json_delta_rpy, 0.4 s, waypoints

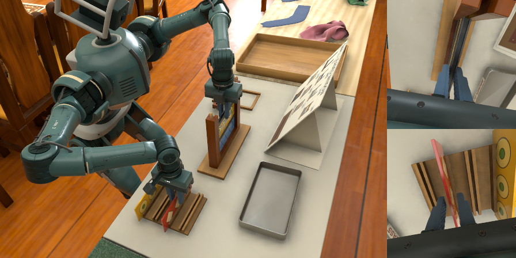R 430 -312 64, 1 -1 -100, -100 0 -1, 21. L 468 -13 171, 0 0 -100, 100 0 0, 10. Base. Camera 802 -799 887, -37 64 -67, 90 43 -9

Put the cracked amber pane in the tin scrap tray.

{"right": {"position": {"x": 6.8, "y": 43.1, "z": 126.7}, "grip": 0.42}, "left": {"position": {"x": -0.8, "y": 4.1, "z": 94.4}, "grip": 0.00}}
